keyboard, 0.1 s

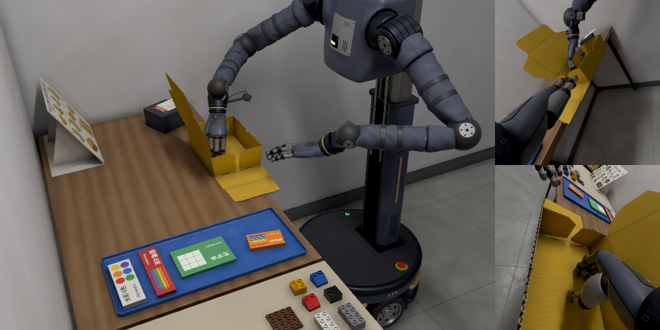R -131 915 1597, 0 100 -1, -9 -1 -100, 35, tips 15 23 124, 21 73 125, 4 74 125, -12 74 121, -27 77 109. L 115 889 1420, -28 96 10, 87 29 -40, 30, tips 55 -104 75, 27 -144 96, 4 -154 102, -17 -142 102, -40 -123 85. Base. Camera 1733, -3 52 85, 100 5 0

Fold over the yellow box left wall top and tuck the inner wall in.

R> z9 L> d5 f15 s1 i1 q5 j4
